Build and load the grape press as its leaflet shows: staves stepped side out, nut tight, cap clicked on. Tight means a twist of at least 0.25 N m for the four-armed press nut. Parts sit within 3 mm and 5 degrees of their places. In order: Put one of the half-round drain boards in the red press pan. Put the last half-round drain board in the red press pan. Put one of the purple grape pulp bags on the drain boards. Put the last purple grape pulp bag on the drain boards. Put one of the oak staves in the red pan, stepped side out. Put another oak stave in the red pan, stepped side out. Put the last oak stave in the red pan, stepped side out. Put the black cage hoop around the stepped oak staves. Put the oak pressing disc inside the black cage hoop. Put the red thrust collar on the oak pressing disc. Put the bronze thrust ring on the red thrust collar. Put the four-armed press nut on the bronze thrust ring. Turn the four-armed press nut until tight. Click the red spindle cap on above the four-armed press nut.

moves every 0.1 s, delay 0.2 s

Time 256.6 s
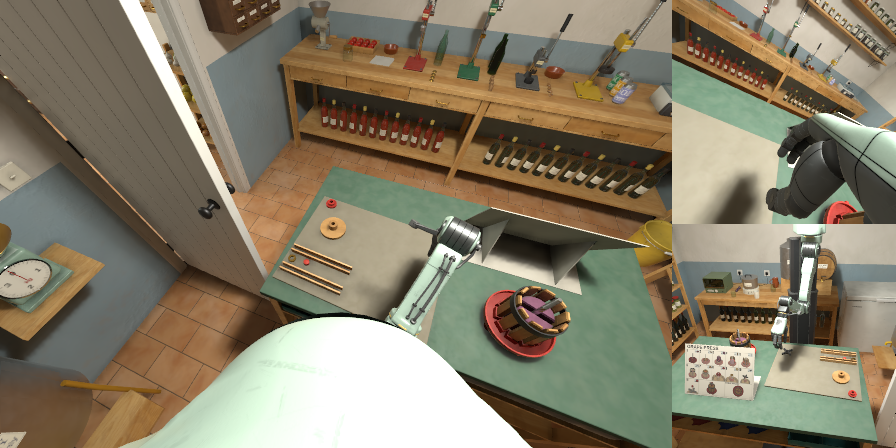C554 R577677354495600504562500578052t520521648i530591650m508592650r487548579e522662265

R446517532500495500500i500501500
R446514533500494500500
R445513534500494499500m500501500
R445513534500494499500
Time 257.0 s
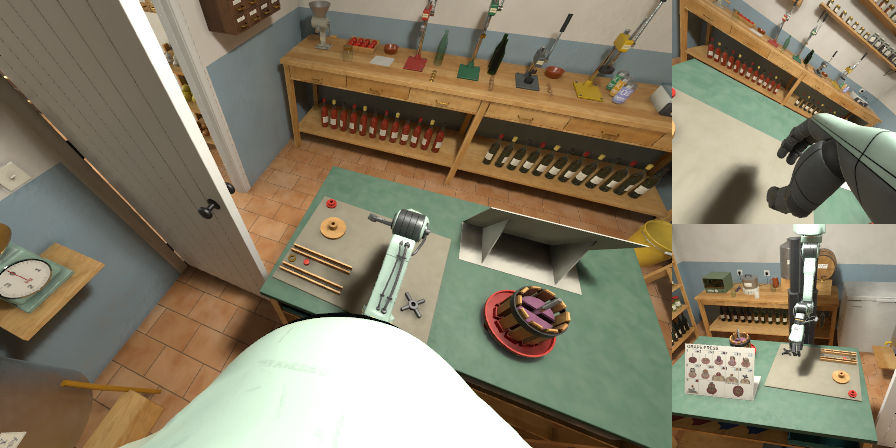C554 R553685368496600503556500583048t520523648i530590650m509590650r486548579e513663266

R445513534499494499500
R446513534500494499500
R446514534500494499500
R447515533500494500500
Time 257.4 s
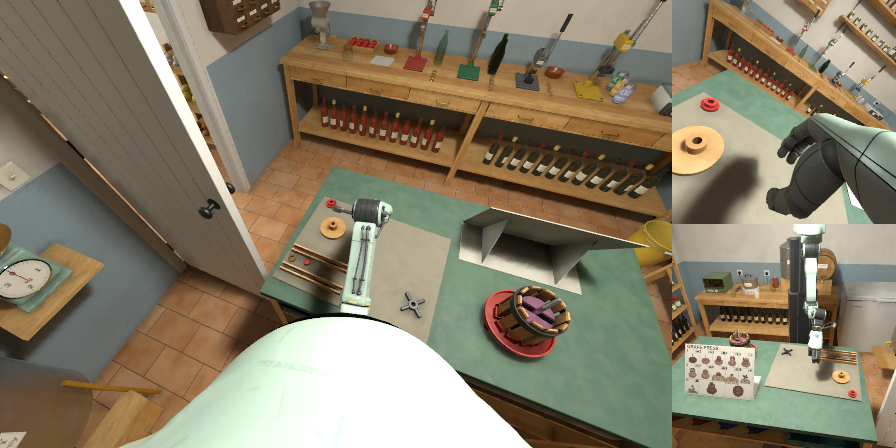C554 R529691383498600501548500588050t519522648i530590650m508591650r486548579e507661272

R449516532500494500500
R457517527501495499500
R467517520501496499500
R481517512
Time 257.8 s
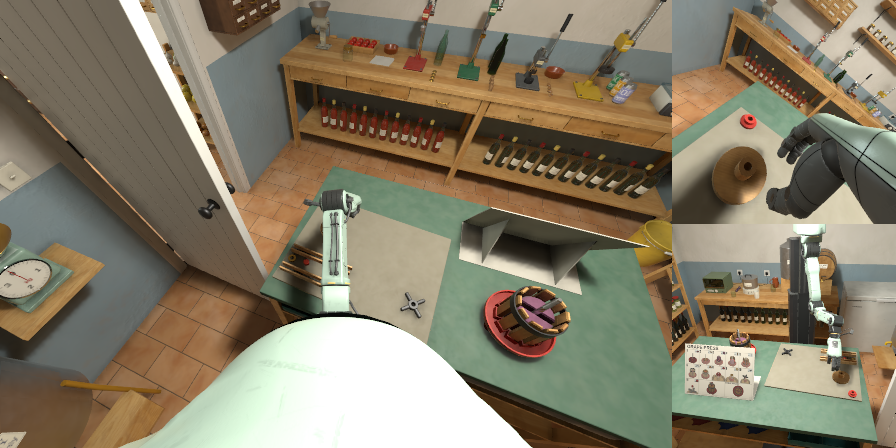C554 R506698397500600500540500592050t519522648i530590650m508591650r486548579e501657282

R494515505501499501500
R501508501
hold
R501500500
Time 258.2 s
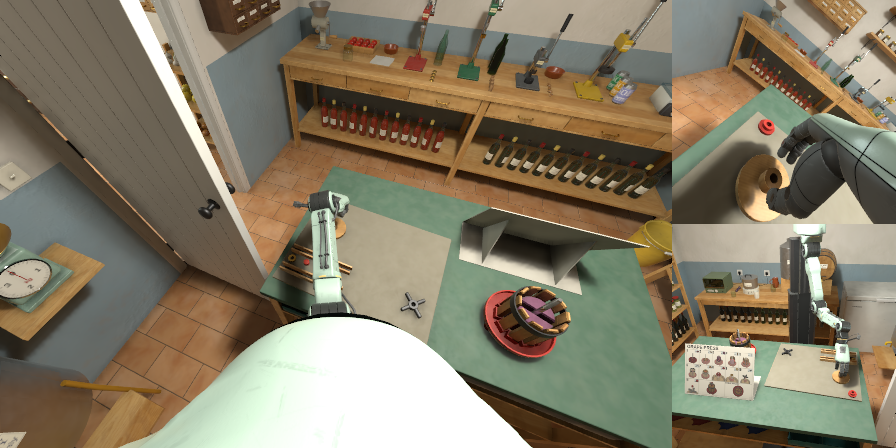C554 R498705402500600500537500593050t519522648i530590650m508591650r486548579e498655287

hold
hold
hold
hold
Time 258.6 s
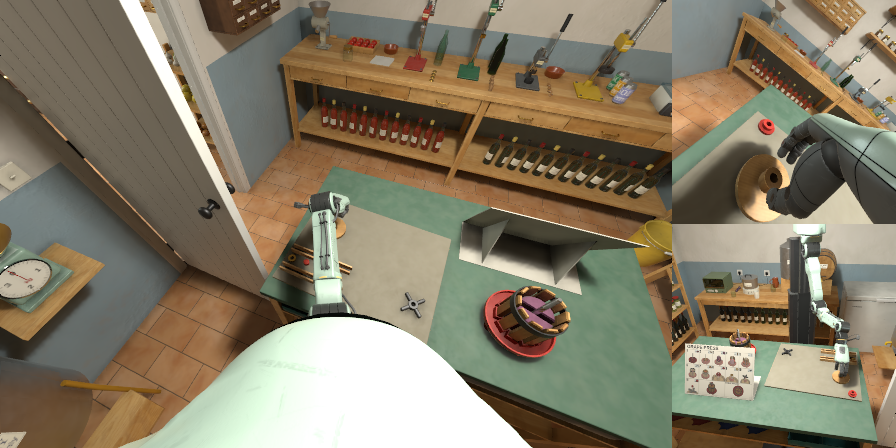C554 R499705402500600501537499593050t519522648i530590650m508591650r486548579e498655286

R500507499499500500500
R499515499
R499517499
R499514500
R500508500
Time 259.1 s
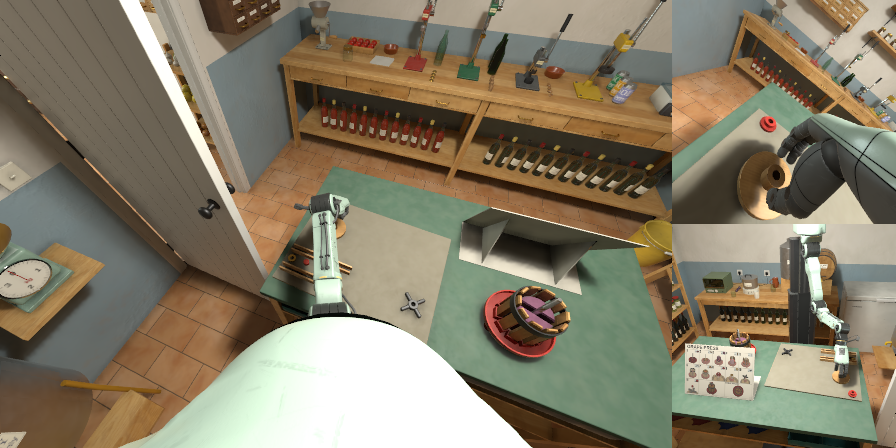C554 R498708402500600500538500593050t519522648i530590650m508591650r486548579e498655287

hold
hold
R500500500
Rt500502500i500499500m500499500
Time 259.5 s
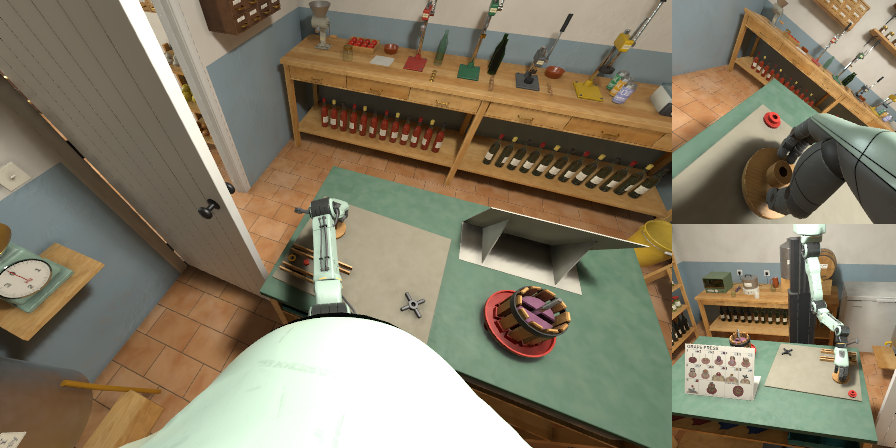C554 R498712402500600500538500593050t519522648i530590650m508591650r486548579e498655286

Rt500505500i500496500m500495500
hold
Rt500504500i500496500m500495500
Rt500503500i500496500m500496500
Rt500503500i500496500m500496500
Rt500503500i500496500m500496500
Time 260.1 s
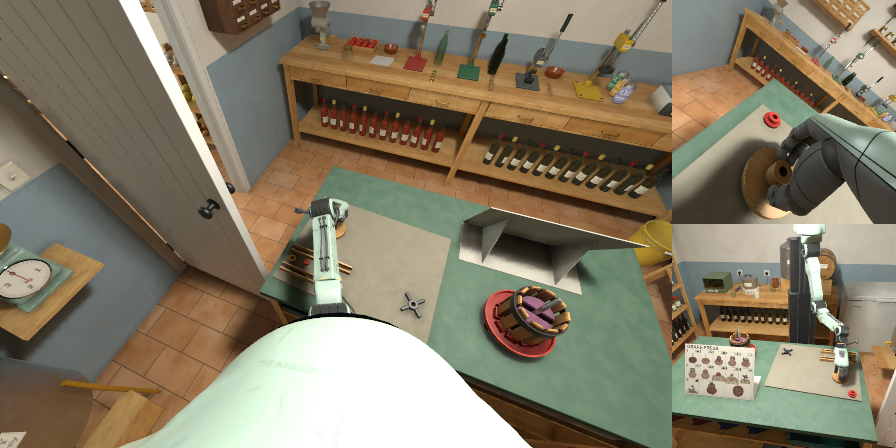C554 R498712402500600500538500593040t520527648i530586650m508586650r486548579e498655286

Rt500503500i500496500m500496500
Rt500504500i500496500m500496500
Rt500499500i500496500m500496500
Ri500496500m500501500
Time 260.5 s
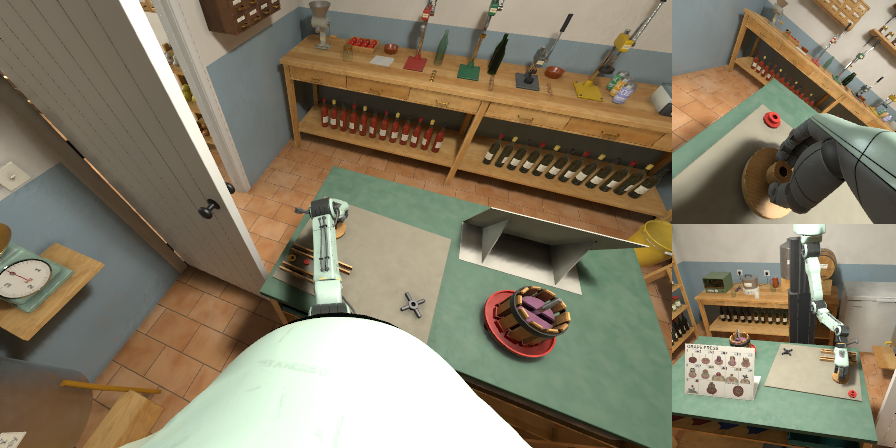C554 R498712402500600500538500593032t520530649i530581650m508581650r486548579e498655286

Rt500505499i500499499m500498499
Rt501516497i499496499m499494498r500500498
Rt501521495i499494498m499492497r500500496
Rt501515497i499494499m500493498
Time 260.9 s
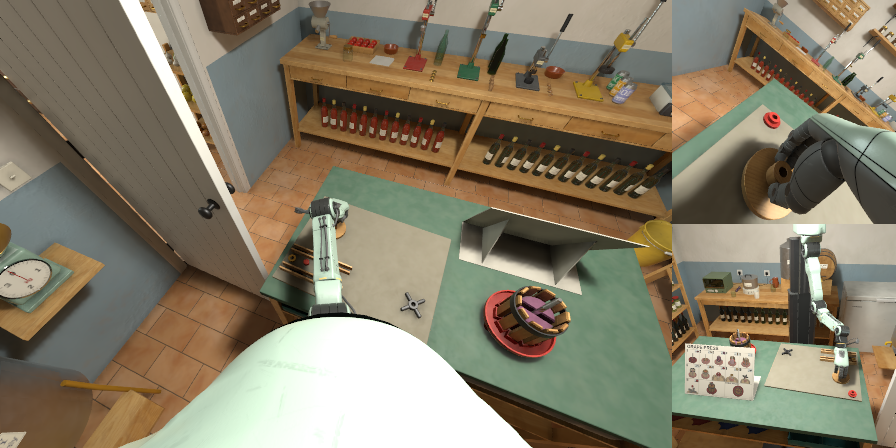C554 R498712402500600500538500593030t520529649i531578650m508579650r486548579e498655286

R500499500t501516496i499492498m500491497r500500497
R500493500r500500497
R500486500t501518495i499491498m499490497r500501497
R500483500t501519495r500501497
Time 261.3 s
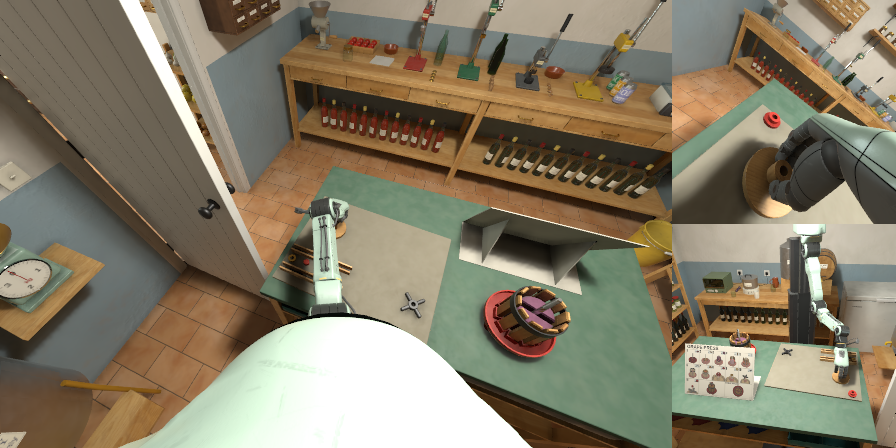C554 R498712402500600500538500593027t520533648i530578650m508579650r486549575e498655286

R500484500t501521494i499490497m500489496r500501497
R500491500t502523493i499489496m500488495r500501497
R500497500t502525492i498488496m500487495r500501497
Ri498489497r500501497
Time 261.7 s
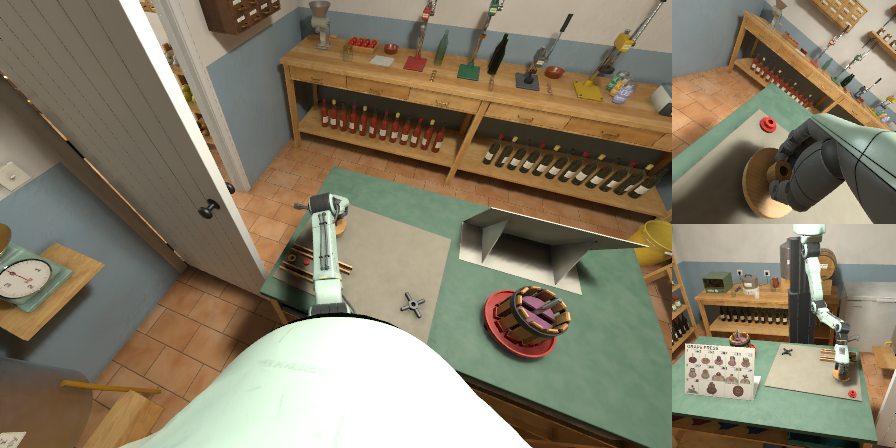C554 R498706402500600500537500593026t520533648i531577650m508578650r486550571e498655286

Rr500501498
R501499499r500501499
R508495495500501500500
R516491489500502500500
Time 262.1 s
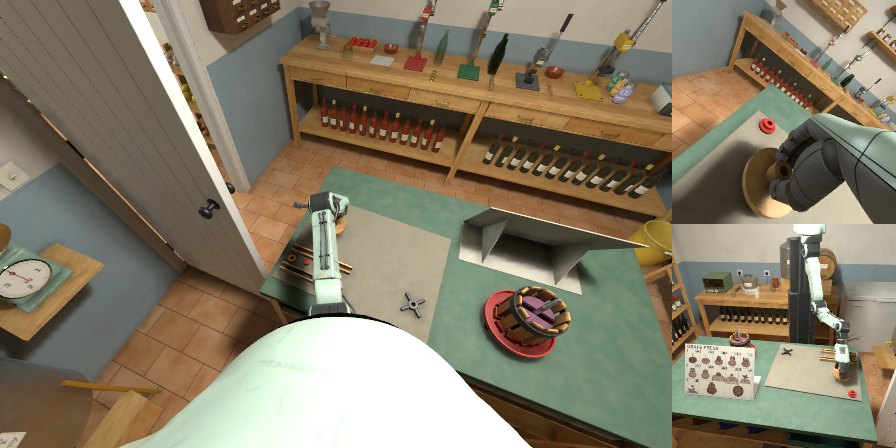C554 R498705402500600500538500593026t520533648i531577650m508578650r486551568e498655286

R527485482500503500500
R538480475500504500500
R546475471500505500500
R550474468500506500500
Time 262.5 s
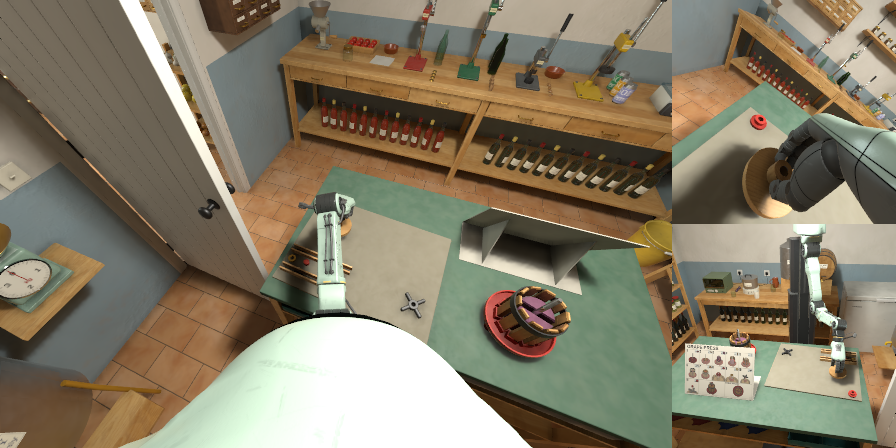C554 R505702397500600500540500592026t520533648i531577650m508578650r486552567e500657282

R551474467499506500500
R552475467499506500500
R552476467499506500500
R552478466499506499500
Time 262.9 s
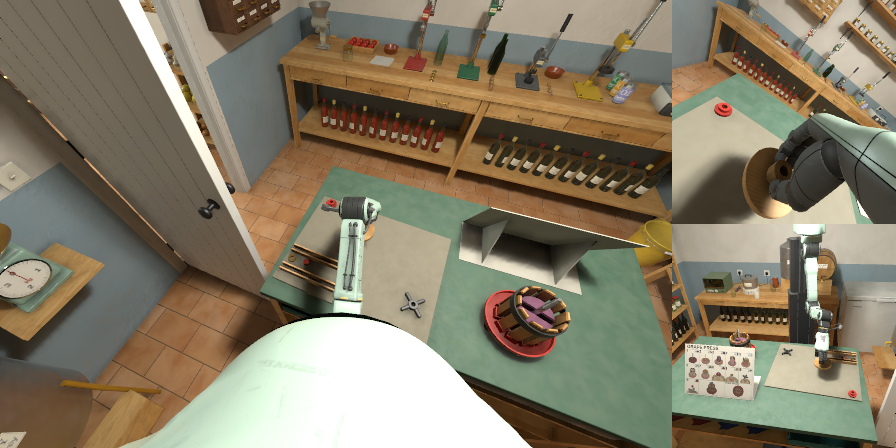C554 R526690384500600501548499588026t520533648i531577650m508578650r486552567e506661273

R553478467499506499500
R553479466499506500500
R553480466499506500500
R554481466499506499500
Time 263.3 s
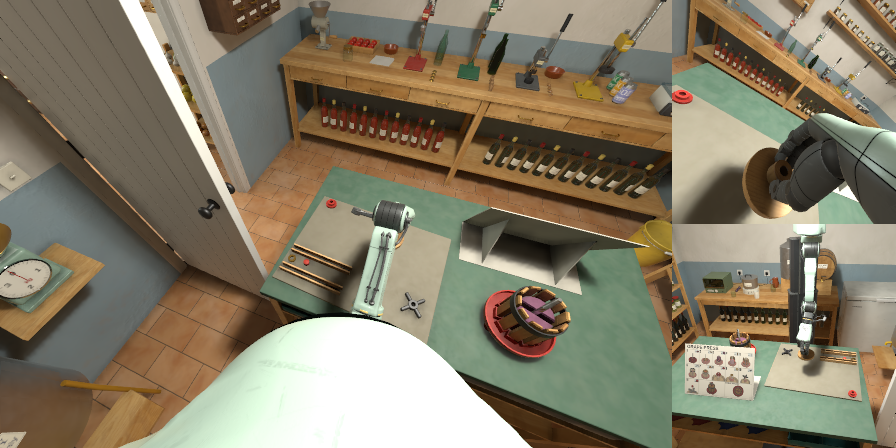C554 R549680369500600501555499583026t520533648i531577650m508578650r486552567e511662268

R554480466500507499500
R554480466500507499500
R554481466499506499500
R553481466499506500500
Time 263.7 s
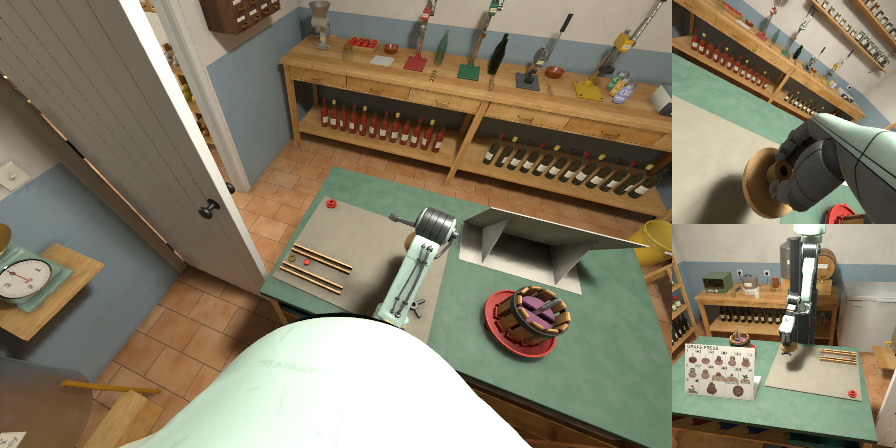C554 R573672354500600501563499578026t520533648i531577650m508578650r486552567e519662266

R553482466499506500500
R553482466499506499500
R553481466500507499500
R553482466500507499500
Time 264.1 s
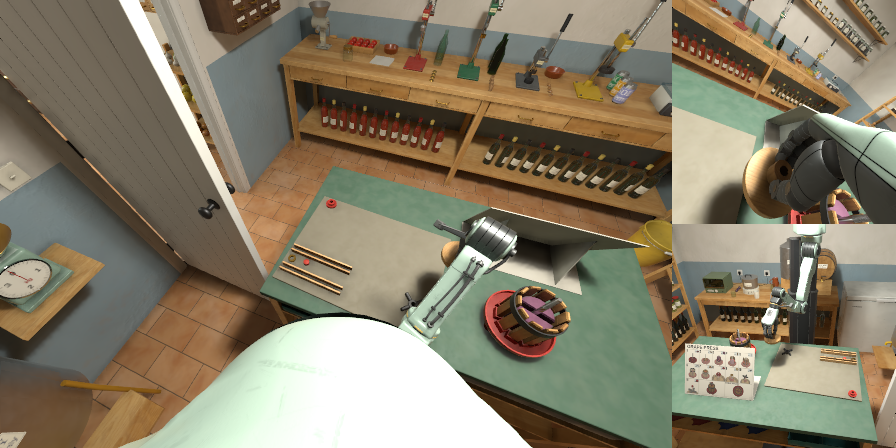C554 R596664339500600501570499572026t520533648i531577650m508578650r486552567e530659266

R554483465499506499500
R554484465500506499500
R552485467500506500500
R550488468500506499500
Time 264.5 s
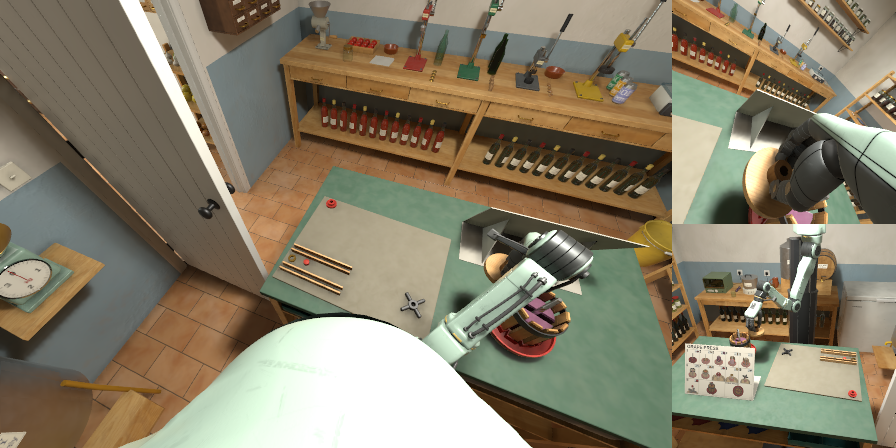C554 R620656323500600501576499565026t520533648i531577650m508578650r486552567e544654265

R542493473500505499500t501524493
R532500479500504499500
R518507488
R507511496500501499500
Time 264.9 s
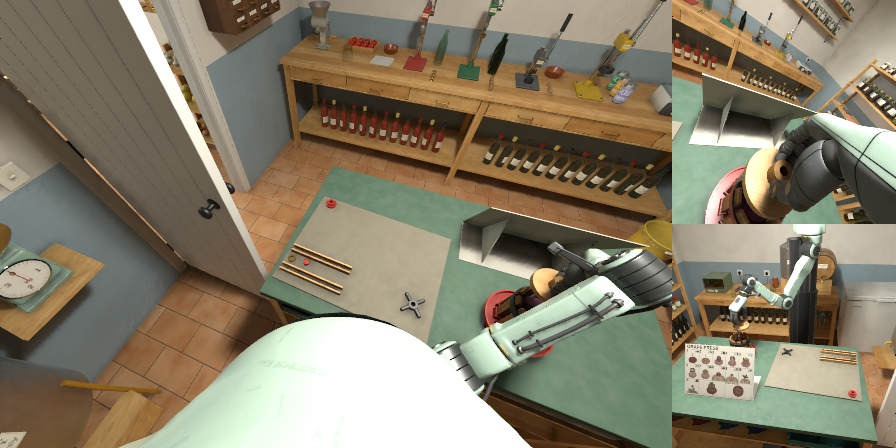C554 R642651310500600501581499558026t520533648i531577650m508578650r486552567e557647262

R500509500
hold
R499500500
hold
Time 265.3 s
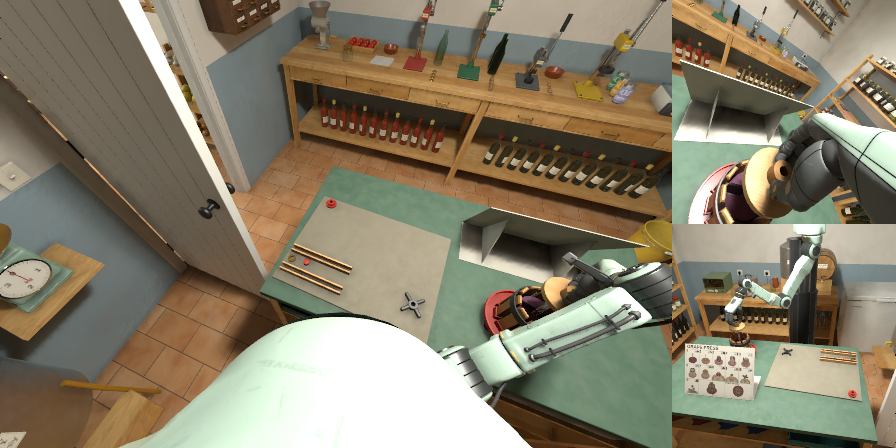C554 R647655306500600501583499556026t520533648i531577650m508578650r486552567e558647260

hold
hold
hold
hold
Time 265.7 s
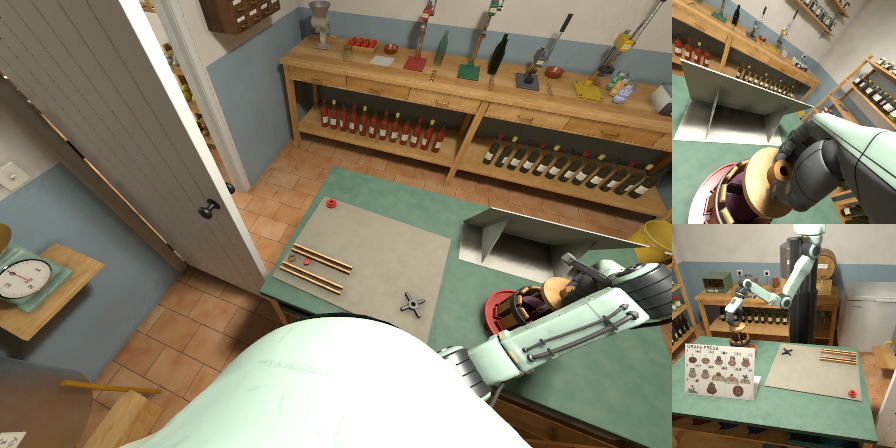C554 R647655306501600501583499556026t520533648i531577650m508578650r486552567e558647260

hold
R499501501499501500500
R499502501
R499504501
R500505500
R500505500
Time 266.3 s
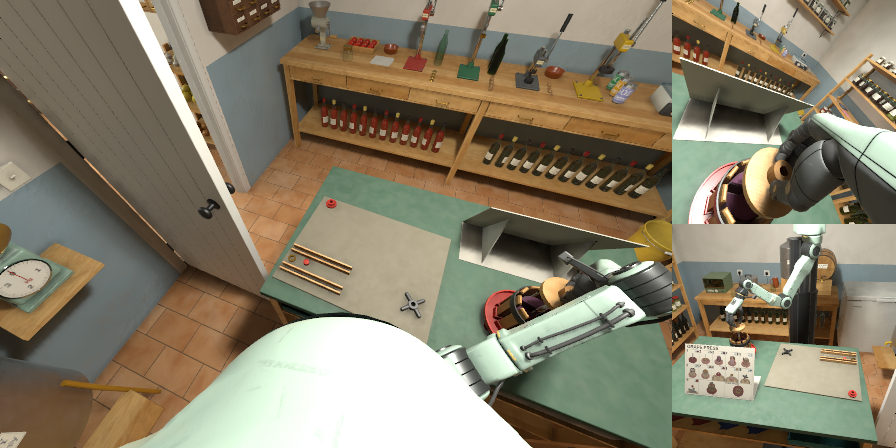C554 R647656307501600500583499556026t520533648i531577650m508578650r486552567e558647260

R500504499
R500505500
R500505500m499486495
hold
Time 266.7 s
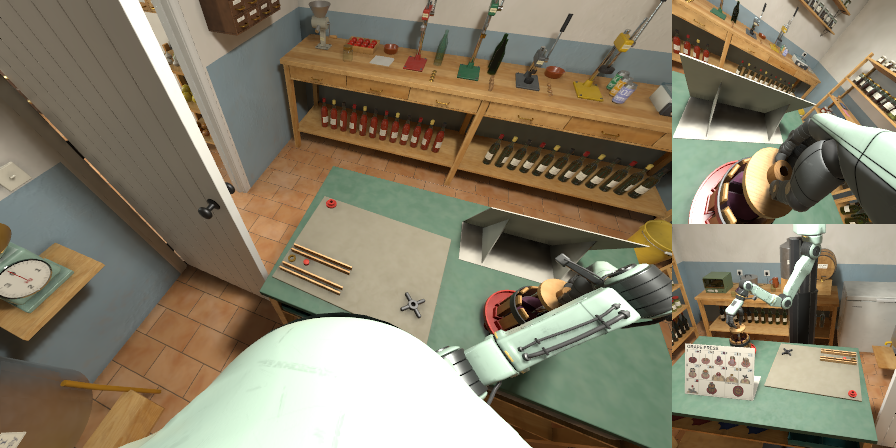C554 R647658306501600500583499556026t520533648i531577650m508578650r486552567e557648260

hold
hold
hold
R499507500
R499516500
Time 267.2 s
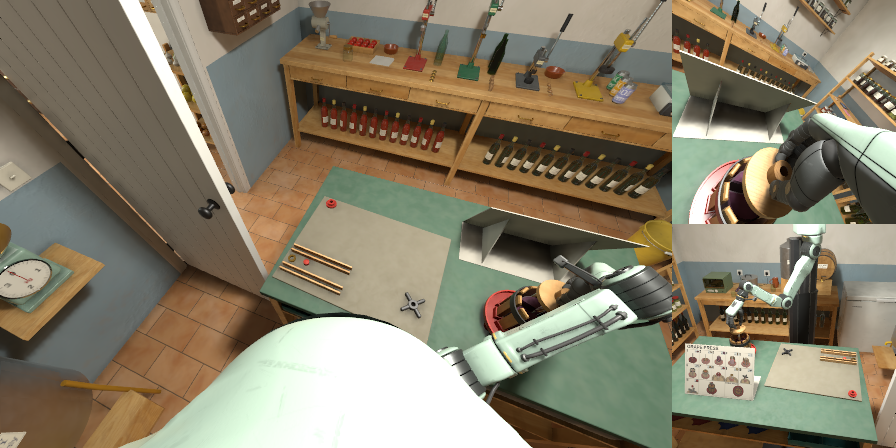C554 R647659306501600500583499556026t520533648i530577650m508578650r486552567e556649260

R500523500
R500525500
R499525500
R499525500
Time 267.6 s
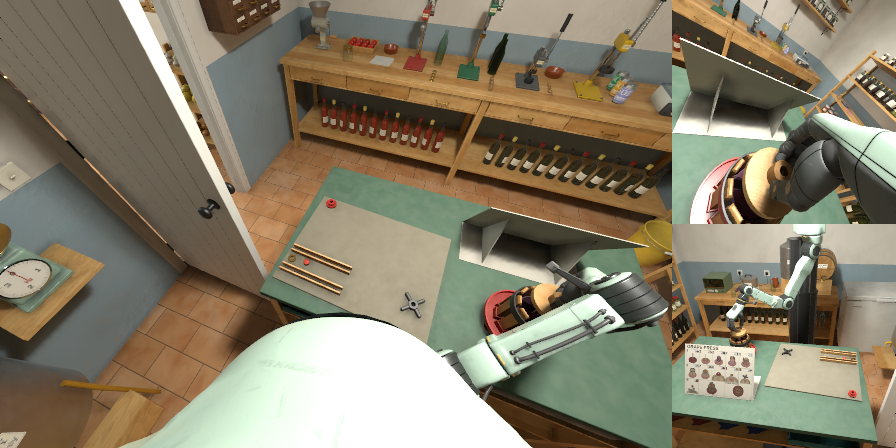C554 R647667307501600500583499556026t520533648i530577650m508578650r486552567e554650259

R500525500
R500522500
R500517500
R500512500
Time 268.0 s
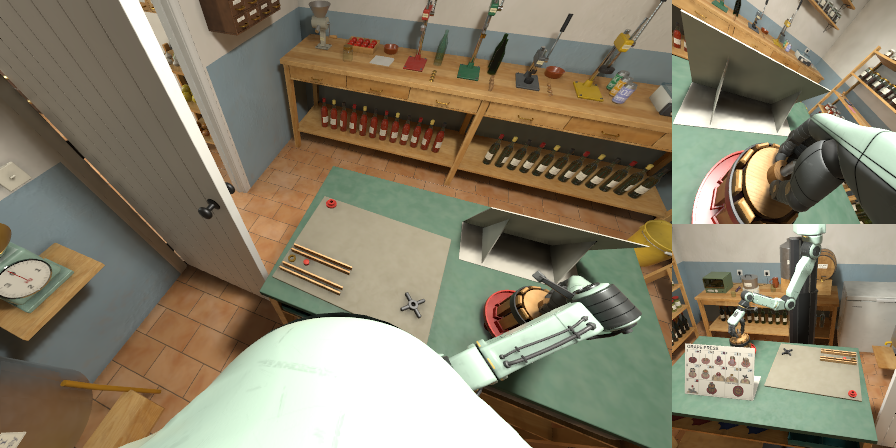C554 R647678307501600500583499556026t520533648i530577650m508578650r486552567e550653257

R499505500
hold
hold
hold
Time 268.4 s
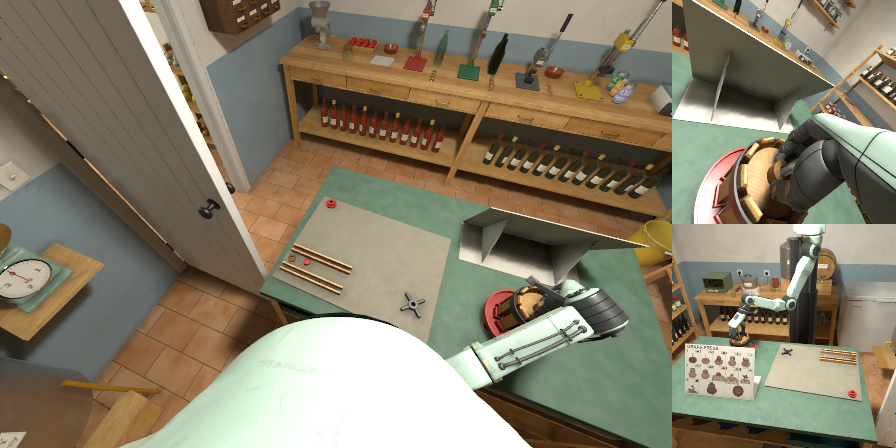C554 R647682307501600500583499556026t520533648i530577650m508578650r486552567e548654257

R500500500t500512497i499494498m500493497
Rt500501500i500499500m500499500
Rt500499500i500501500m500501500
Ri500501500
Rt500500499i500501500m500501500
Rt500499500i500501500m500501500
Rt500496500i500505500m500505500r500500501
Rt500493500i500508500m500508500r500498505
Rt500495500m500506500r501497508
Rt500498500r501497508
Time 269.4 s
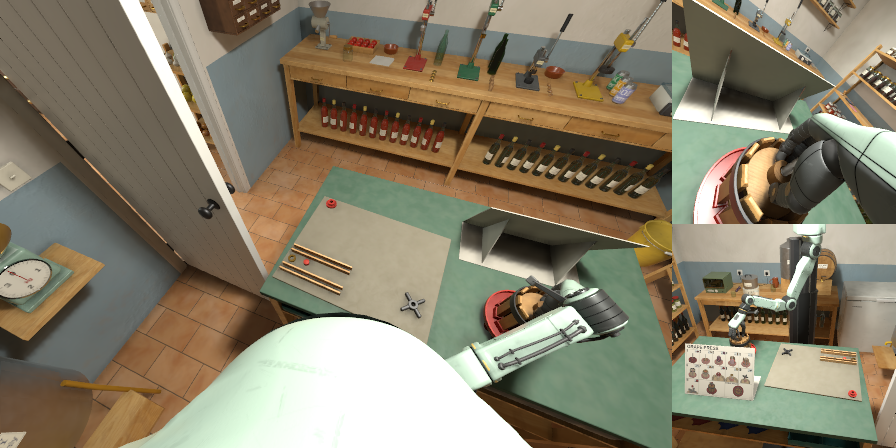C554 R647682307501600500583499556035t520528649i531582650m508583650r486551568e548654257

Rr500499506
Rr500500504
R500496500
R500490500
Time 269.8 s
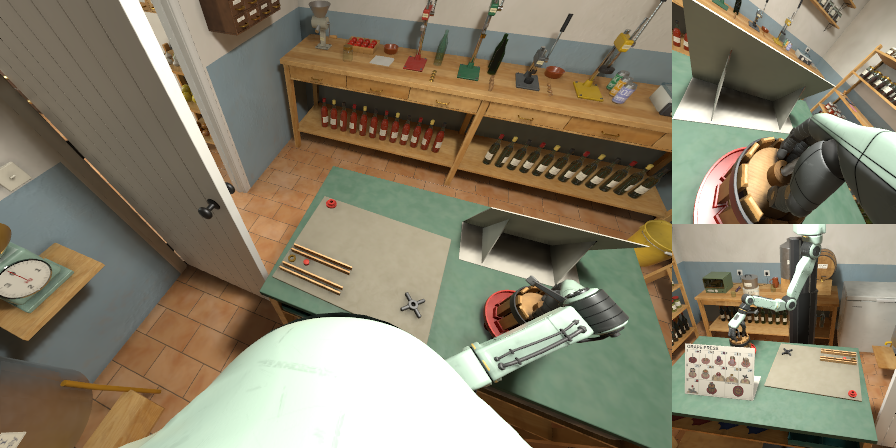C554 R647682307501600500583499556044t519525649i531587650m508587650r487548578e548654257

R500482500r500500501
R500476500
R500476500
R500482500
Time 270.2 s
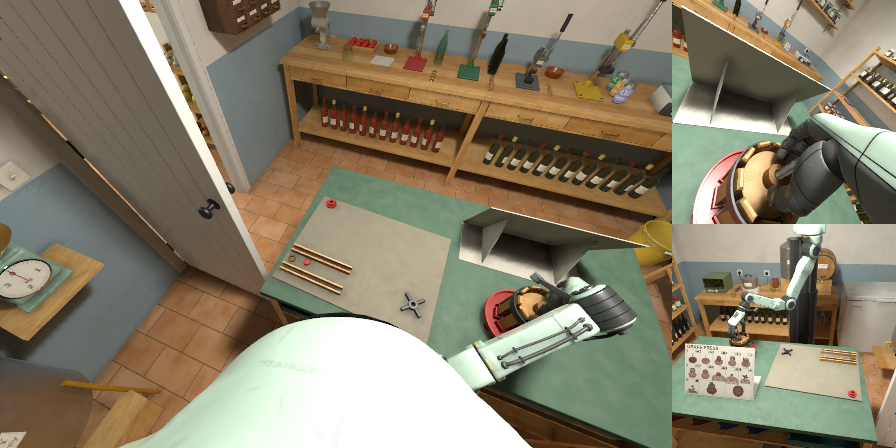C554 R647677307501600500583499556044t519525649i531587650m508587650r487548579e549653257

R500489500
hold
hold
R500500500
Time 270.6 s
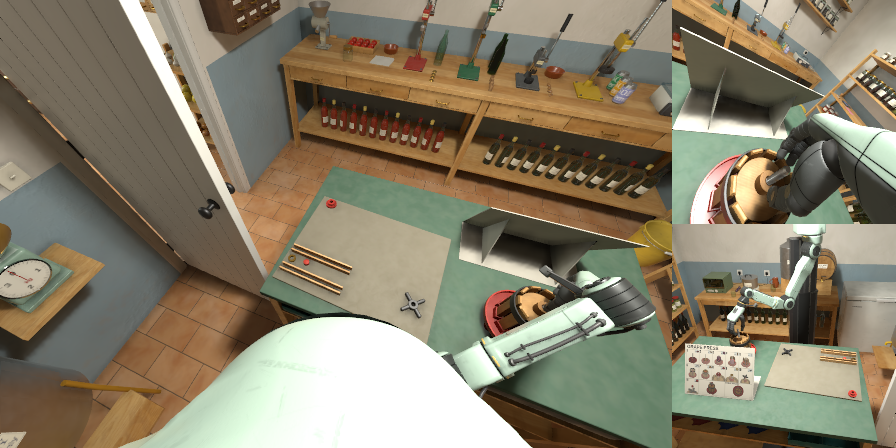C554 R647670307501600500583499556044t519525649i531587650m508587650r487548580e552652258

hold
Rt500499500i500502500m500499499
Rt500491502i498511502m499489494
Rt500478502i495524502m499471473
Rt500469499i494531499m500470456
Rt500473497i493525496m499480452
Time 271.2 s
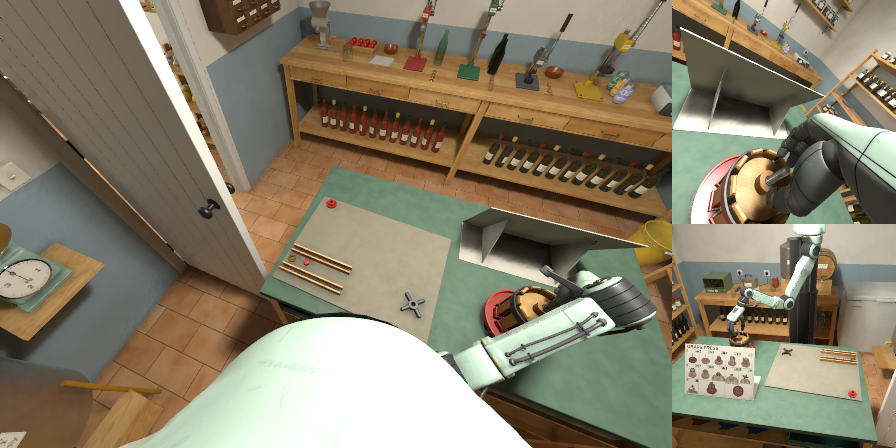C554 R647670307501600500583499556049t519519650i530595652m507579646r487548580e552651258

Rt500483497m501492472
Ri495505498m501497489
Rm501500494
hold
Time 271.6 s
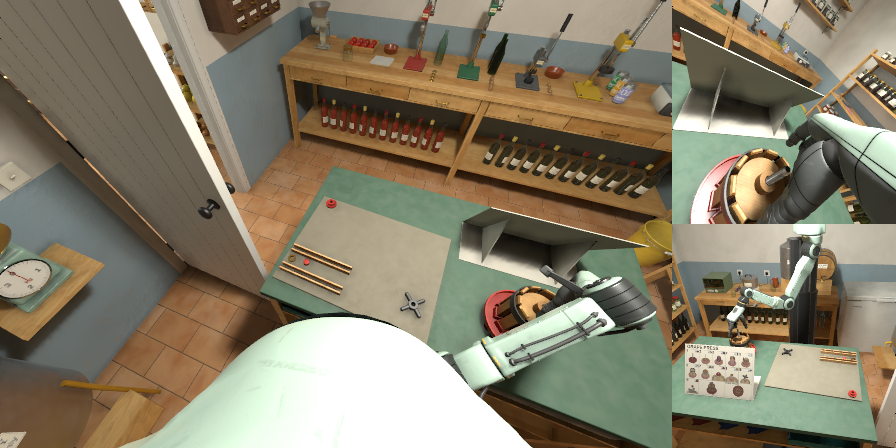C554 R647670307501600500583499556082t519488648i522624649m507552595r487548580e552651258

Rm500501497
hold
hold
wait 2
R493499506500499500500t500503501i500491502
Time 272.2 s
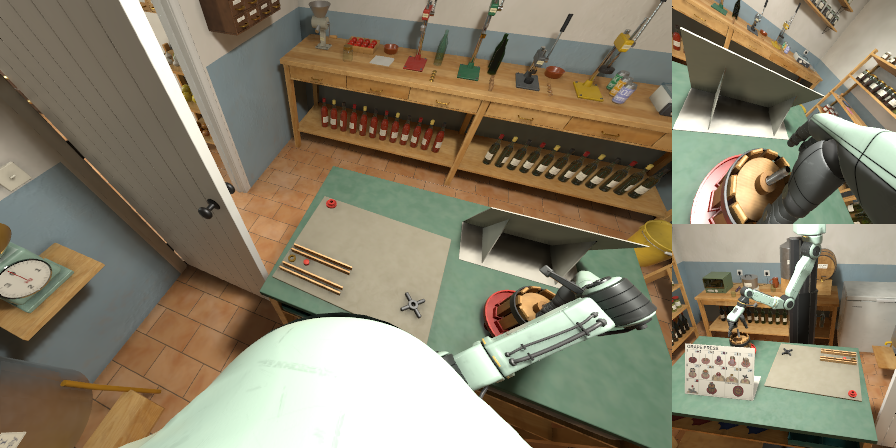C554 R647670307501600500583499556083t519487647i519625648m508552590r487548580e552651258

R485499514500498500500t500506501i500488502
R475498524500497501500t500509501i500486501
R466498533501496501500t500510500i500489500
R459499539502495501500t500510500i500490500
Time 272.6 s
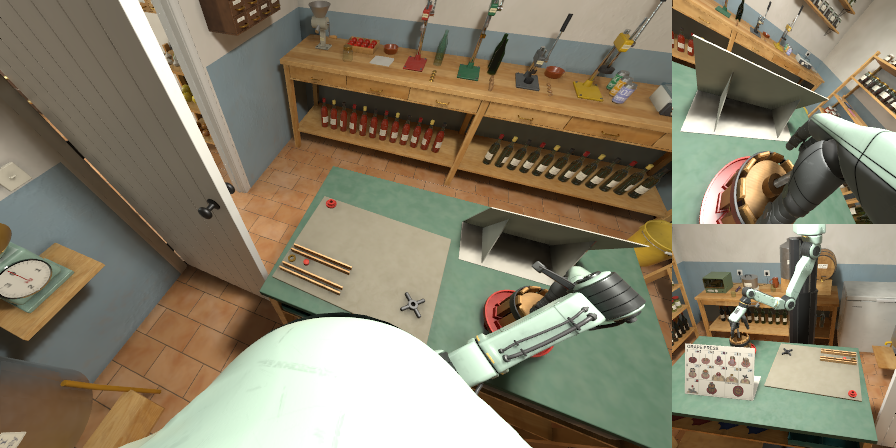C554 R642670311501600500582499557073t519492649i519615650m508552590r487548580e550652259

R455499542501494501500t500510500i500490495
R454500543501494501500t500510500i500489489
R453502543502494502500t500510497i501490485
R453504542502494502500t500510491i502492486
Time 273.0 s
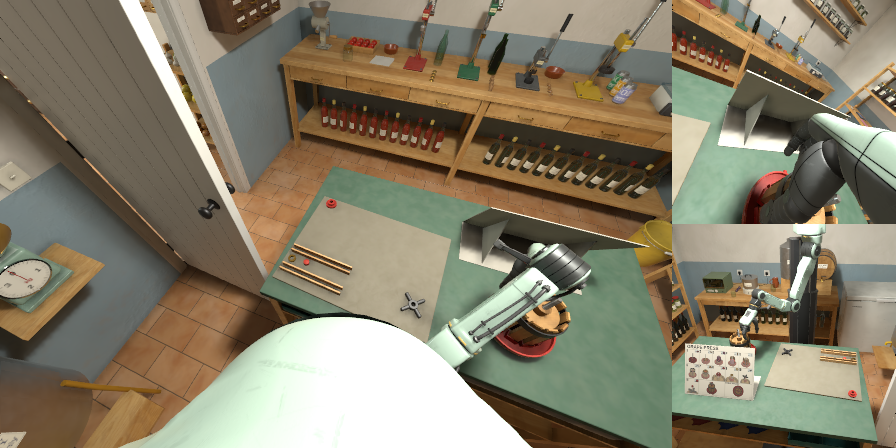C554 R624669328500600502577499564052t519504649i519599647m508552590r487548580e543655264

R453507541502494502500t502511484i502497492
R452508540502494502500t502509483i501497496
R452510540502495502500t501506490i500496499
R452511539502495502500t500504495
